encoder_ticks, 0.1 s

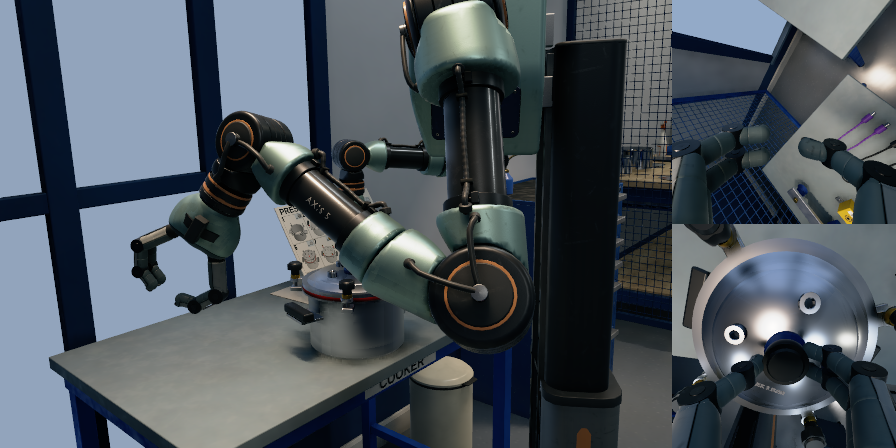R joints -23 46 130 41 -97 138, 302 -340 203, 0 0 -100, -36 -93 0, 36, tips 0 -27 145, 12 26 146, -12 27 146. L joints -11 28 141 19 -90 21, 439 281 319, 58 0 -81, -81 0 -58, 25, tips 0 22 130, 12 -20 131, -12 -20 130. Torso joints 943. Base. Camera 68 954 556, 20 -96 -20, -98 -20 -4
1788,2566,3525,2518,948,3624,36,0,-27,145,12,26,146,-12,27,146,1918,2364,3650,2260,1021,2288,25,0,22,130,12,-20,131,-12,-20,130,943,0,0,2048

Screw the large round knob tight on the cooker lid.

1786,2565,3528,2517,947,3705,22,0,-6,137,12,9,141,-12,9,141,1915,2369,3652,2262,1023,2292,25,0,22,130,12,-21,130,-12,-20,130,943,0,0,2048
